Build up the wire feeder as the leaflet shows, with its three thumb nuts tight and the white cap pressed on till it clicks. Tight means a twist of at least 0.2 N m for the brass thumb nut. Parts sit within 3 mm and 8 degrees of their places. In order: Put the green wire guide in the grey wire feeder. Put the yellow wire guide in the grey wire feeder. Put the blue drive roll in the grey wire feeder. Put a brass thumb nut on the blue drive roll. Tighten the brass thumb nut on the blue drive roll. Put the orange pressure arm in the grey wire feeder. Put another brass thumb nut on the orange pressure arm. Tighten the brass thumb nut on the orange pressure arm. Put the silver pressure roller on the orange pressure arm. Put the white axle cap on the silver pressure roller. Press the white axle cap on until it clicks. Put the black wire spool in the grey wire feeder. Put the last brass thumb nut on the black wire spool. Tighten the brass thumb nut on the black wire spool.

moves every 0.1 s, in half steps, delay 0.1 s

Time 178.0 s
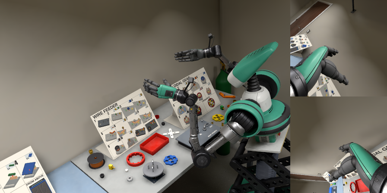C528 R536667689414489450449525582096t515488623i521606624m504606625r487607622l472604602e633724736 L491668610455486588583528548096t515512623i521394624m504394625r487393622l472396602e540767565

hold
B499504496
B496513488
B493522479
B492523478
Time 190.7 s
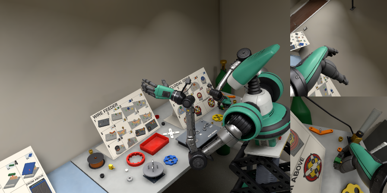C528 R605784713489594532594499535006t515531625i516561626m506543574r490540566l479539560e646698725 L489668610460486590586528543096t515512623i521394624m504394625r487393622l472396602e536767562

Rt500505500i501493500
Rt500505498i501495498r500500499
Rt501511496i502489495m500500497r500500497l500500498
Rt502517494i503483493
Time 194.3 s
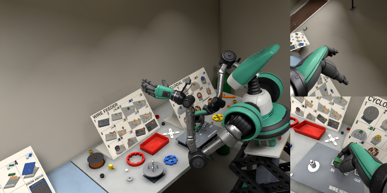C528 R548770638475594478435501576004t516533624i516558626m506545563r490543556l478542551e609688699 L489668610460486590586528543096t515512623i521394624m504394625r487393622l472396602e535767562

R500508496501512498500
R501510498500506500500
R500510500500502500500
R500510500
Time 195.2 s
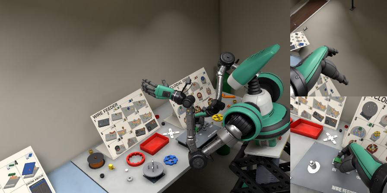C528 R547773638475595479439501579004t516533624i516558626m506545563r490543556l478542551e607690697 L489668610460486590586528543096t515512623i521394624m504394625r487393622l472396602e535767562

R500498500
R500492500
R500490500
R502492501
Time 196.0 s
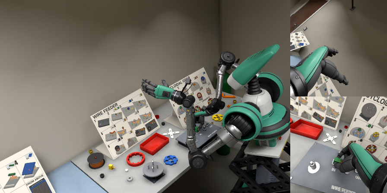C528 R547771638475595479439501579004t516533624i516558626m506545563r490543556l478542551e607689697 L489668610460486590586528543096t515512623i521394624m504394625r487393622l472396602e535767562

hold
R500502500507498499500
R500504500512496499500
R500506500512496499500
R500508500
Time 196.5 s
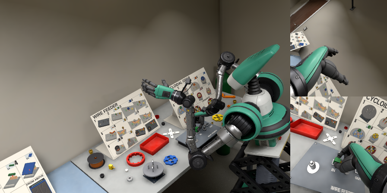C528 R547772638476596484438497578004t516533624i516558626m506545563r490543556l478542551e606688695 L489668610460486590586528543096t515512623i521394624m504394625r487393622l472396602e535767562

R500508500
R502506501
R502506501
hold
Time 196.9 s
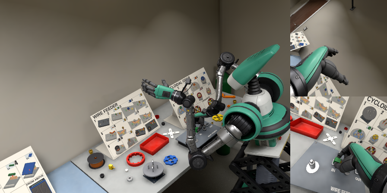C528 R547773638476596485437496578004t516533624i516558626m506545563r490543556l478542551e605688694 L489668610460486590586528543096t515512623i521394624m504394625r487393622l472396602e535767562

hold
hold
hold
R500498500
R500492500
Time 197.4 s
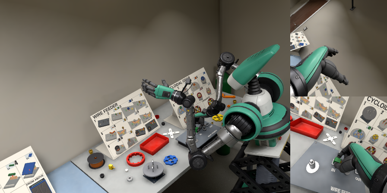C528 R547772638476596485437496578004t516533624i516558626m506545563r490543556l478542551e605688694 L489668610460486590586528543096t515512623i521394624m504394625r487393622l472396602e535767562

R500490500
R503492499
R503496499
hold
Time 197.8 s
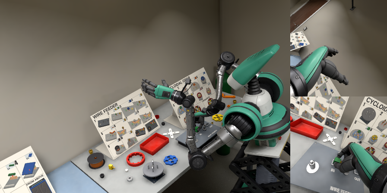C528 R548771638476596485437496578004t516533624i516558626m506545563r490543556l478542551e606688695 L489668610460486590586528543096t515512623i521394624m504394625r487393622l472396602e535767562

hold
R501504498496498500500
R504510497491496500500
R503512499493498501500
R502510501
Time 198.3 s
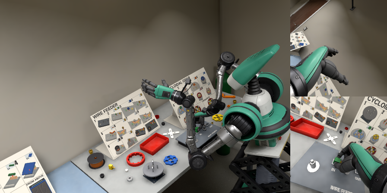C528 R548772637476595481436499577004t516533624i516558626m506545563r490543556l478542551e607689696 L489668610460486590586528543096t515512623i521394624m504394625r487393622l472396602e535767562

hold
hold
Rt501515495
hold
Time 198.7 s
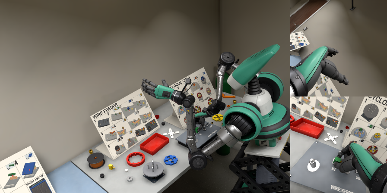C528 R548773638476595481436499577003t517534624i516559626m506545563r490543556l478542551e607689697 L489668610460486590586528543096t515512623i521394624m504394625r487393622l472396602e535767562

hold
R501500498
R501494498e502492496
R500492500e504490497
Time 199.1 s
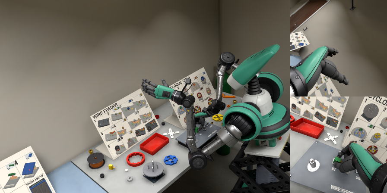C528 R548773637476595481436499577003t517534624i516559626m506545563r490543556l478542551e607689696 L489668610460486590586528543096t515512623i521394624m504394625r487393622l472396602e535767562

R500490500
hold
hold
hold
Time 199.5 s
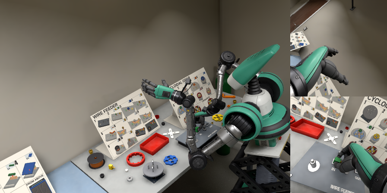C528 R548771637476595481436499577004t517534624i516559626m506545563r490543556l478542551e607688696 L489668610460486590586528543096t515512623i521394624m504394625r487393622l472396602e536767562

R498502504505498503500i503482493
R497504505512498504500
R500508504510498503500
R500510500
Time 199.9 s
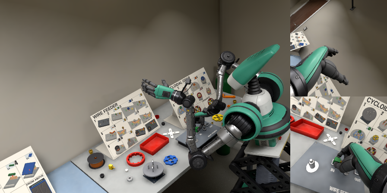C528 R547772638474596486435494576003t517534624i518559626m506545563r490543556l478542551e606687694 L489668610460486590586528543096t515512623i521394624m504394625r487393622l472396602e536767562

R500508500
hold
hold
hold
hold
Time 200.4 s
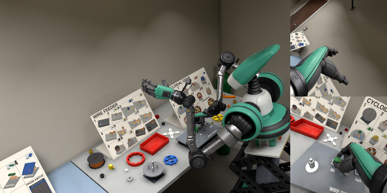C528 R547773638474596486435494576004t517533624i518558626m506545563r490543556l478542551e606688694 L489668610460486590586528543096t515512623i521394624m504394625r487393622l472396602e536767562

R500498500
R500492500
R500490500
hold
R503496499
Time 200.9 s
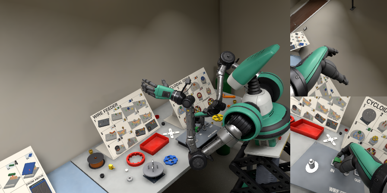C528 R547771639474596486435494576004t517533624i518558626m506545563r490543556l478542551e606687695 L489668610460486590586528543096t515512623i521394624m504394625r487393622l472396602e536767562

hold
R500498500
Rt503515495
hold
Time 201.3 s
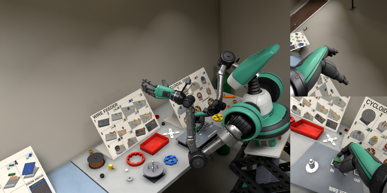C528 R548771639474596486435494576004t517533624i518558626m506545563r490543556l478542551e607687695 L489668610460486590586528543096t515512623i521394624m504394625r487393622l472396602e536767562

hold
R503500495503506504500
R503502490505512504500
R502504492505510503500
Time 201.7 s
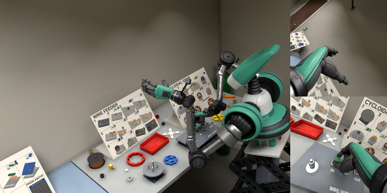C528 R548771638472595488439492578004t518533624i518558626m506545563r490543556l478542551e605687692 L489668610460486590586528543096t515512623i521394624m504394625r487393622l472396602e536767562

R502508496504506502500
R503510499
R500508500
hold
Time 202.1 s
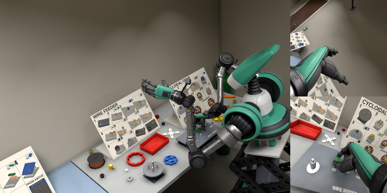C528 R548773637471595491441490580004t518533624i518558626m506545563r490543556l478542551e603688690 L489668610460486590586528543096t515512623i521394624m504394625r487393622l472396602e536767562

R501504498
hold
hold
hold
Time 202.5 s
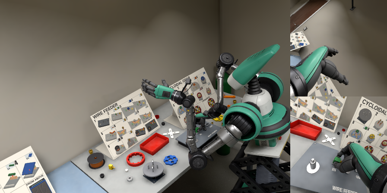C528 R548773637471595491441490580004t518533624i518559626m506545563r490543556l478542551e603688690 L489668610460486590586528543096t515512623i521394624m504394625r487393622l472396602e536767562

R500498500
R500492500
R500490500
R500492500
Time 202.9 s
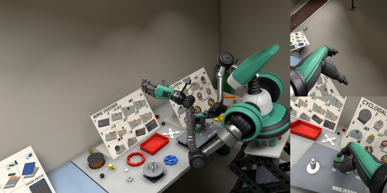C528 R548771637471595491441490580004t518533624i518558626m506545563r490543556l478542551e604687690 L489668610460486590586528543096t515512623i521394624m504394625r487393622l472396602e536767562

hold
R502498501
hold
R501498498
hold
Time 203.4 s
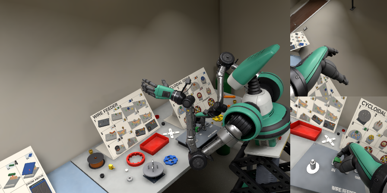C528 R548771637471595491441490580004t518533624i518558626m506545563r490543556l478542551e604687690 L489668610460486590586528543096t515512623i521394624m504394625r487393622l472396602e536767562

hold
R500502504497494496500
R501506507495490496500
R502508505497492496500
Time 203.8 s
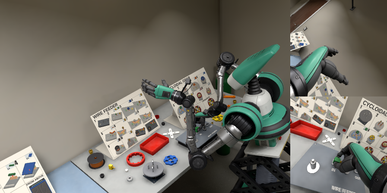C528 R548772638473596488438492578004t518533624i518558626m506545563r490543556l478542551e605687693 L489668610460486590586528543096t515512623i521394624m504394625r487393622l472396602e536767562

R501510503498496499500
R500510500
R500508500
hold
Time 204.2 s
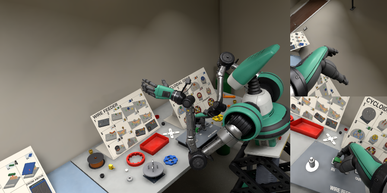C528 R548774638474596487436493577004t518533624i518558626m506545563r490543556l478542551e605688693 L489668610460486590586528543096t515512623i521394624m504394625r487393622l472396602e536767562

hold
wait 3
R501504498
R501508498t502511497i501485494
R500506500t501504499i500495498
